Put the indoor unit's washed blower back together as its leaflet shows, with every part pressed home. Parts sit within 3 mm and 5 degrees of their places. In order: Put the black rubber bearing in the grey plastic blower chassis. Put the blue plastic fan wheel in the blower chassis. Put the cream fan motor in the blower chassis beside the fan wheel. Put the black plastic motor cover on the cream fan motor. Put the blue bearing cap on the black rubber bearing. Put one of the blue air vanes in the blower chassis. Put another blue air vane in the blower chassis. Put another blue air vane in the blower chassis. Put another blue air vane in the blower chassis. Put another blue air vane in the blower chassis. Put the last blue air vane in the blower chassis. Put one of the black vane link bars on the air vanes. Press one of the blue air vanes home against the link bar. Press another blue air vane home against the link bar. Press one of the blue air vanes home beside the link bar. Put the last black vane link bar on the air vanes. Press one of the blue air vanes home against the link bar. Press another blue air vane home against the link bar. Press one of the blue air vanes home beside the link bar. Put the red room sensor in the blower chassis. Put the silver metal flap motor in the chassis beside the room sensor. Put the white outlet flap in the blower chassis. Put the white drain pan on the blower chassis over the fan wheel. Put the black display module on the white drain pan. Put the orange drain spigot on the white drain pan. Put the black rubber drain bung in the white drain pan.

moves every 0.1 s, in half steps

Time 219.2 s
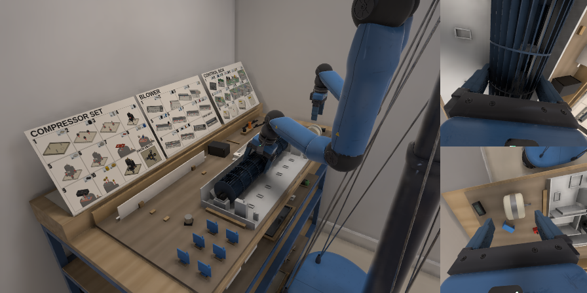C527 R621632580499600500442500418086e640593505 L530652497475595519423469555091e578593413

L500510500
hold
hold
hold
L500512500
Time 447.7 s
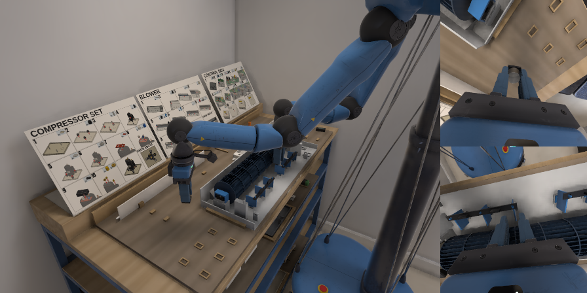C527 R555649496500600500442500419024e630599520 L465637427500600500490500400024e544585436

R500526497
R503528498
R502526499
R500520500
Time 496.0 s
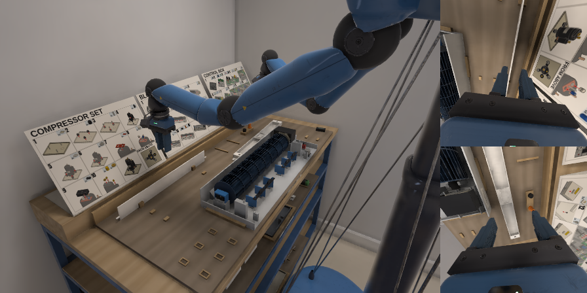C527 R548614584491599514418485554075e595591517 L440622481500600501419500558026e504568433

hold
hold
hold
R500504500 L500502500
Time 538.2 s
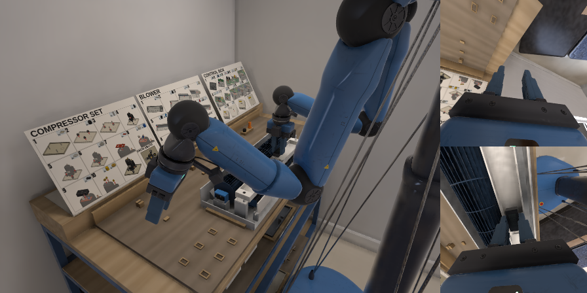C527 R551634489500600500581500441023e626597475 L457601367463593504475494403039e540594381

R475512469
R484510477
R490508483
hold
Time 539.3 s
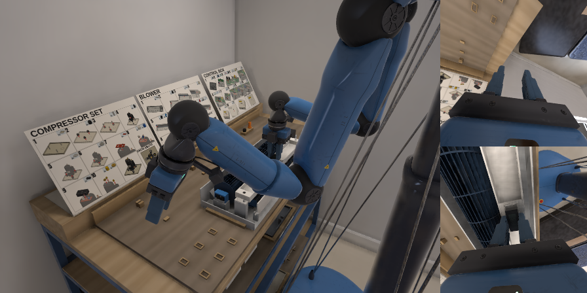C527 R547636484500600500581500442023e624597475 L457601367463593504475494403039e540594381

R500504503
R500506503
R501504502
R501504502
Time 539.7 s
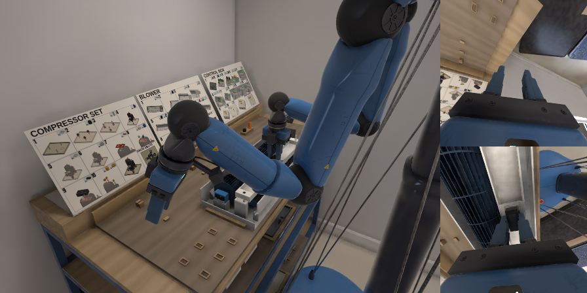C527 R547637484500600500581500442023e624597475 L457601367463593504475494403039e540594381

R498504501
R498504501
R498506501
R498506501
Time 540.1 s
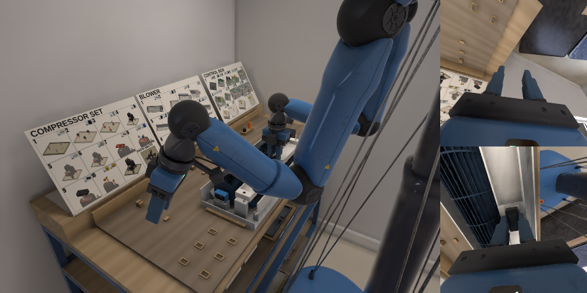C527 R547638484500600500581500442023e624597475 L457600367463593504475494403039e540594381

R498506501
R497508502
R497510502
R498500501
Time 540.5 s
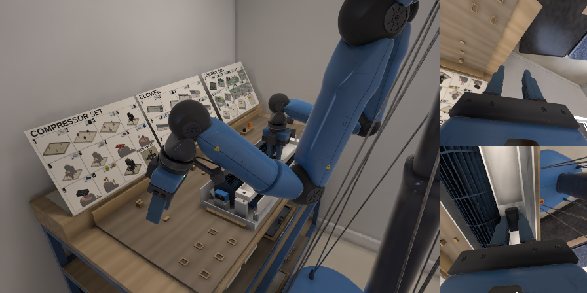C527 R547638484500600500581500442023e624597475 L458600367463593504475494403039e540594381

hold
hold
R497500502
hold
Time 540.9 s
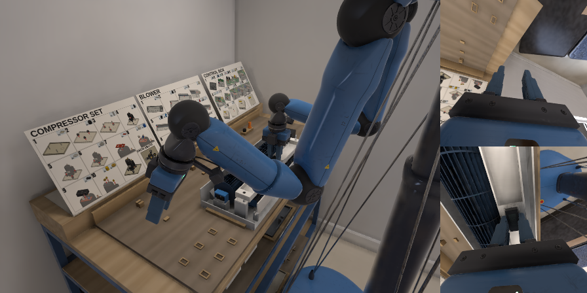C527 R547638484500600500581500442023e624597475 L457600367463593504475494403039e540594381

hold
hold
R498502501499500498514
R498502501499500498510
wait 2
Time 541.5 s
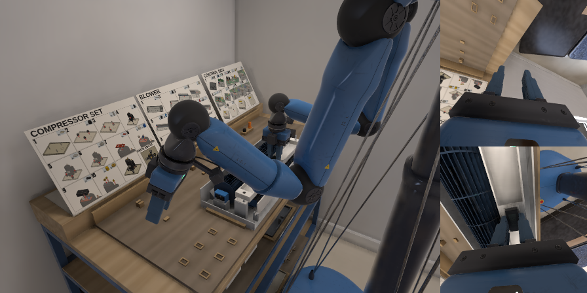C527 R547638484500600500581500442030e624597475 L457600367463593504475494403039e540594381

hold
hold
hold
hold
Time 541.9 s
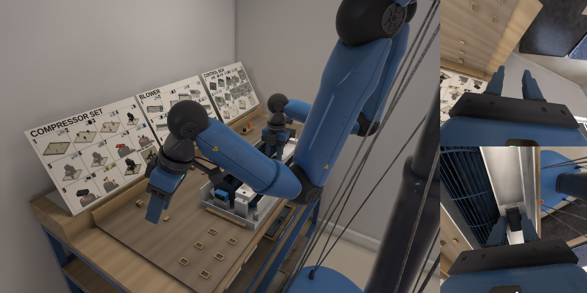C527 R546639484500600499581499442033e624597475 L457601367463593504475494403039e540594381

hold
hold
R498492501500502500500
R498482501500506500500
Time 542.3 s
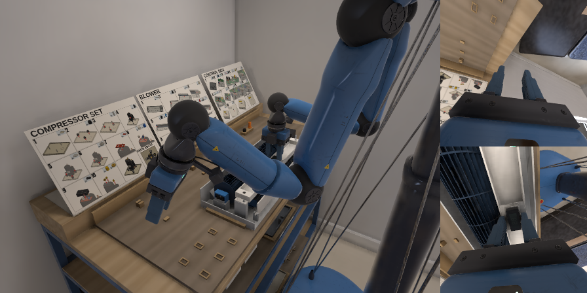C527 R547637484500600499581499441033e624597475 L457601367463593504475494403039e540594381

R498472501500510503500
R500470507501512504500
R501480532501520504500
R500490559500530503500
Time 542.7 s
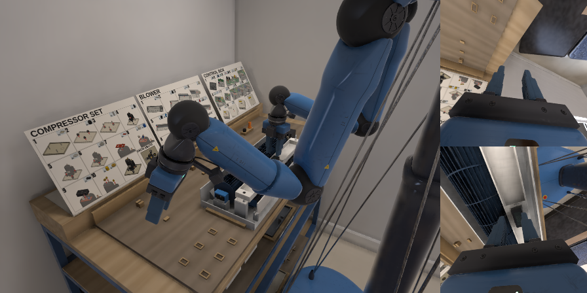C527 R546632489497600500572502431033e623597476 L457601367463593504475494403039e540594381

R499496577500534503500
R496498584501536504500
R495498585501536504500
R493496586502536506500
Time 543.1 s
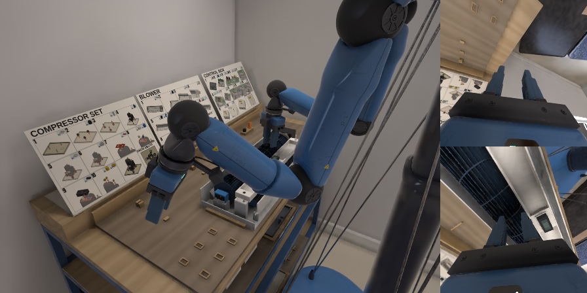C527 R545632508494600500550503414033e620597477 L457601367463593504475494403039e540594381

R491496587502536506500
R491496587502536506500
R493500586502536506500
R495502585502536506500
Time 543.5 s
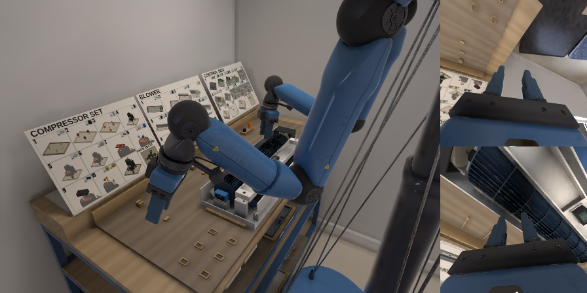C527 R544631527490599503525505403033e614596482 L457601367463593504475494403039e540594381

R495500585501536504500
R492498585501536504500
R490498586504534505500
R494500588504534505500
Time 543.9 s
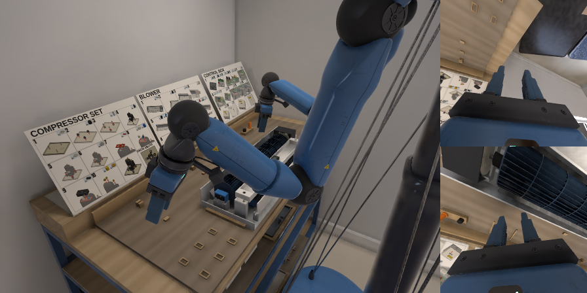C527 R542631546488599506497506400033e608594490 L457601367463593504475494403039e540594381

R495500590502536506500
R496500587500536507500
R494500583502536506500
R494498583502536506500
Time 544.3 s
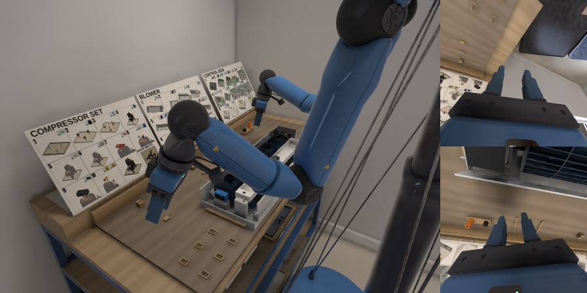C527 R541632565485598510470506405033e602591500 L457600367463593504475494403039e540594381

R492496585502536506500
R493498586502534506500
R494500588502534506500
R494500591502536506500
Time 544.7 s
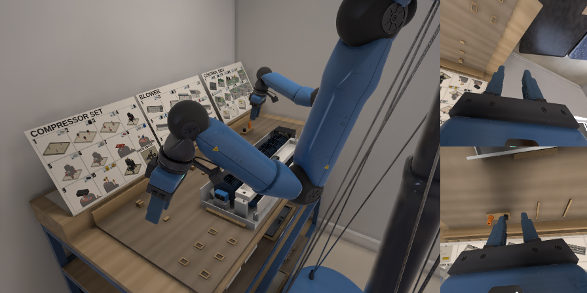C527 R539632585484598515445504417033e597585511 L457601367463593504475494403039e540594381

R494502588502536506500
R495504582502536506500
R493502579502536506500
R494500578501534504503
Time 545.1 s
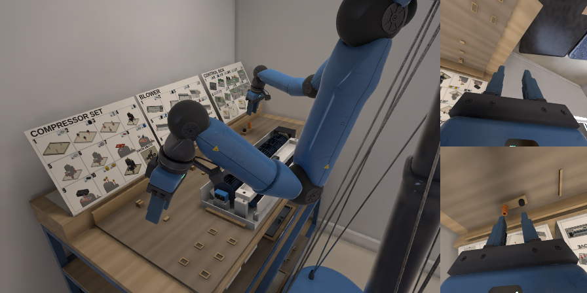C527 R538633603485597520424501435033e592576524 L457601367463593504475494403039e540594381

R496498567501528504500
R500496552501520504500
R500498527501510502497
R500498507501504502500
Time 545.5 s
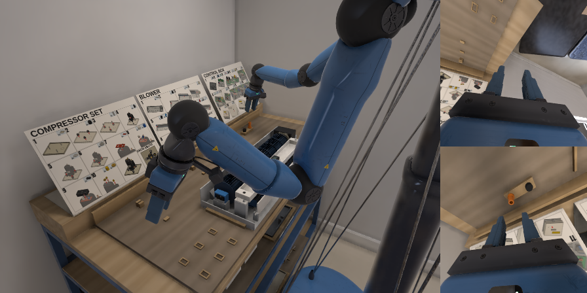C527 R538632613486597521416500445036e589566533 L457601367463593504475494403039e540594381

hold
hold
R499498498500500500506
hold
R500500500
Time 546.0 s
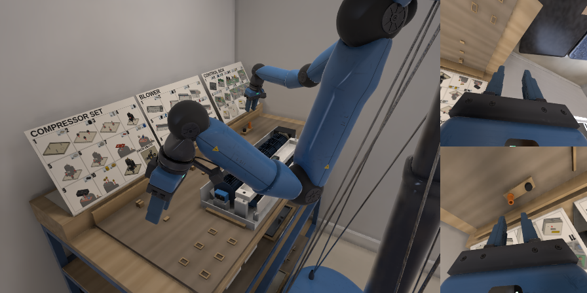C527 R538632612485597522416499446032e589567533 L457601367463593504475494403039e540594381

hold
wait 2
R500504500 L500504500
R500518500e500516500 L500516500e500518500
R500532500e500536500 L500534500e500536500
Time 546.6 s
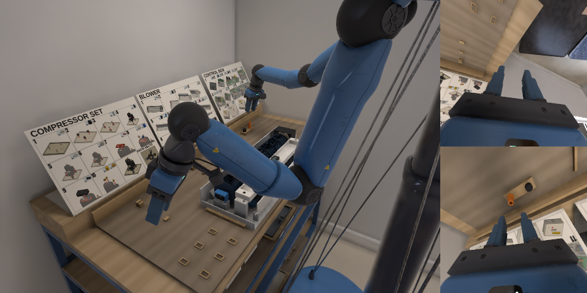C527 R538634613485596522416499446032e589568533 L457602367463593504475494403039e540596381

R500544500e500544500 L500546500e503544500
R498548501e498540501 L500548500e506542501
R500546500e500540500 L500546500e503542500
R500536500e500542497 L502536499e497540500
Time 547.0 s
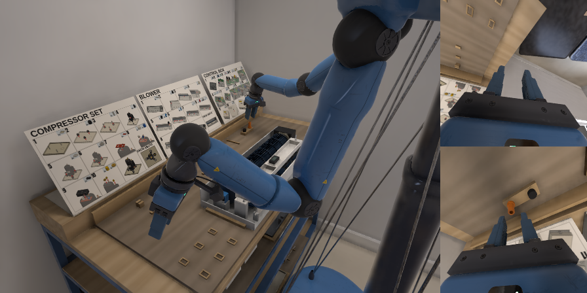C527 R538645613485597522416500446032e589577533 L457613367463593504475494403039e541605382

R502522499e500536497 L502520499e493532497
hold
R500498500
hold
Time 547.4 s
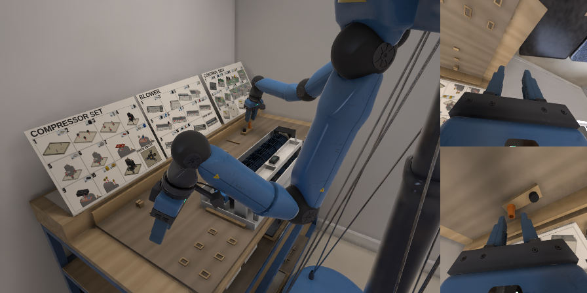C527 R538647613485596522416500446032e589582533 L457615367463593504475494403039e540609381

hold
hold
R500506500
R500512500500500500503
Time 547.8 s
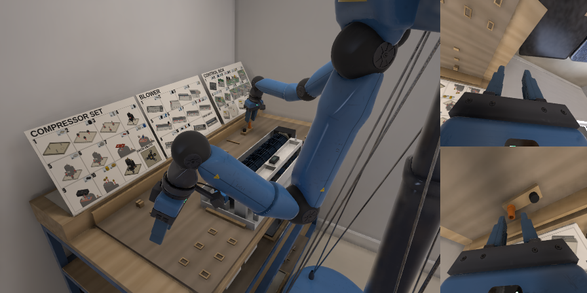C527 R538648613485597522416499446032e589581533 L457616367463593504475494403039e540609381

R503520500
R504524502500500500497
R503526500
R501526502500500500493
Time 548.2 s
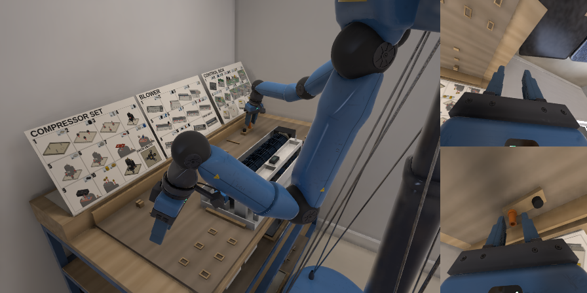C527 R538654613486597521416499446035e588580534 L457616367463593504475494403039e540609381

R501522502
R501512502
R501506502
hold
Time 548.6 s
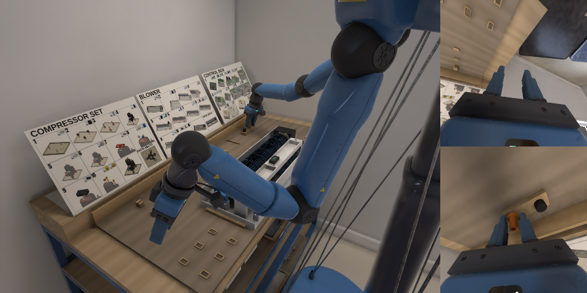C527 R538656613486597522416500446028e588578535 L457616367463593504475494403039e540609381

hold
hold
R502500499500500500472
hold
R500500500
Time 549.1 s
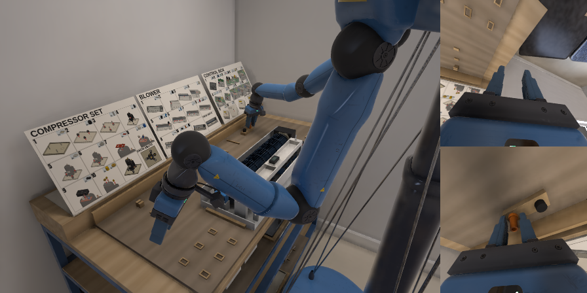C527 R539656613486597522416499446024e588579535 L457616367463593504475494403039e540609381

hold
hold
hold
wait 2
R500490497
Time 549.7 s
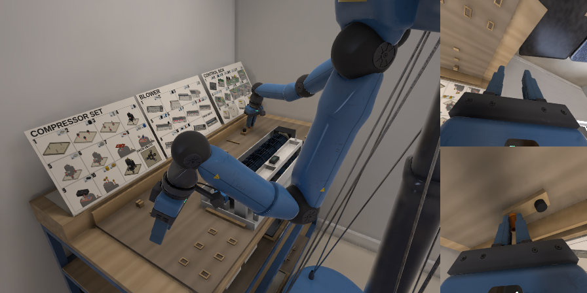C527 R538656613486597522416500446014e588578535 L457616367463593504475494403039e540609381

R500478497
R499466498
R499454498
R501450492
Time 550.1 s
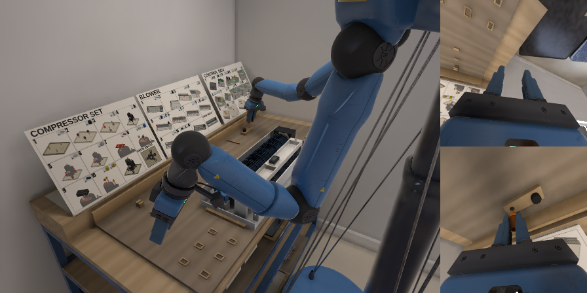C527 R538648613485596522416499446014e589581533 L457616367463593504475494403039e540609381

R502452479500498500500
R501454450500492500500
R500456421500488500500
R500458407500486500500
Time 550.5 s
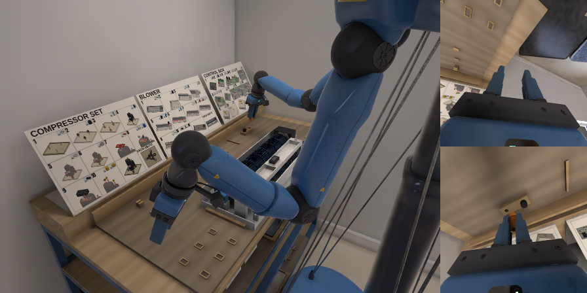C527 R539637600484596522420500441014e592591524 L457616367463593504475494403039e540609381

R500458404497486500500
R498462405497486500500
R495466407499486498500
R491476405499484498500
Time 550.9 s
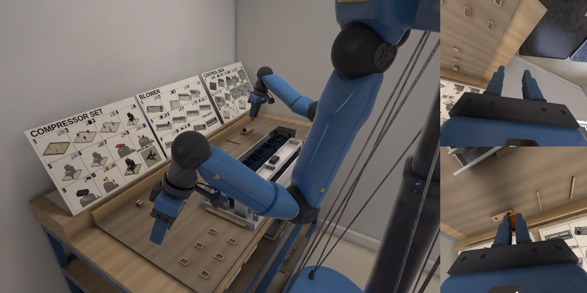C527 R538630582482596520425500433014e596599511 L457616367463593504475494403039e540609381

R489488402499482498500
R489496402498478501500
R489498402498476501500
R488498398499476498500
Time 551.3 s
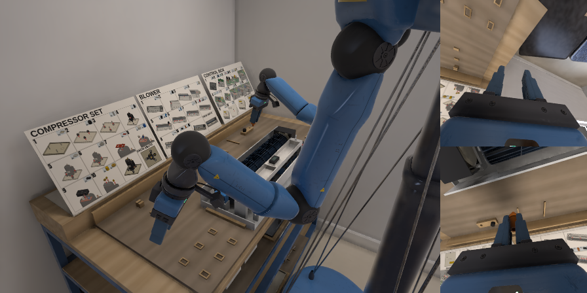C527 R536628557479596516439500421014e600605500 L457616367463593504475494403039e540609381

R486500394499478498500
R481504395498478501500
R477508396498476501500
R475506397499476498500
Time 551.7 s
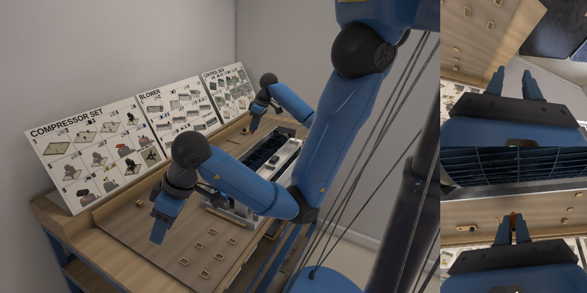C527 R532629534477596512453500412014e604609490 L457616367463593504475494403039e540609381

R475502397499478498500
R480496396498478501500
R485492397498476501500
R486496402498476501500
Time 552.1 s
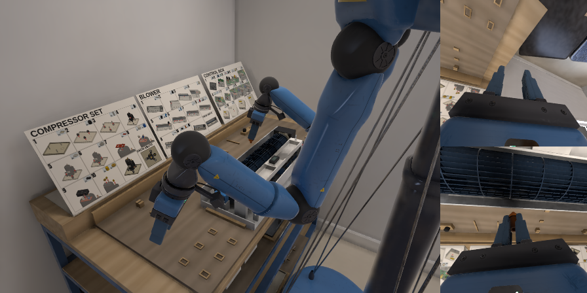C527 R527627512475596508469500405014e607610483 L457616367463593504475494403039e540609381

R484500406500478500500
R482500402500478500500
R481500398497478500500
R478500398497478500500
